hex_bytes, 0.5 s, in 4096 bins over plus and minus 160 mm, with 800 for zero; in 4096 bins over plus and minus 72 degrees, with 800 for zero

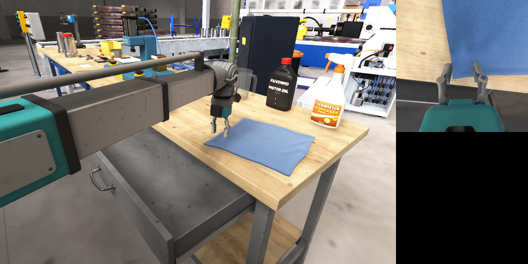R 79 344 681, 0 100 0, 80 0 -60, 36. Camera 1277, 1 45 89, 100 -2 0

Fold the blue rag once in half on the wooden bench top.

E438058098007FA80E7D0
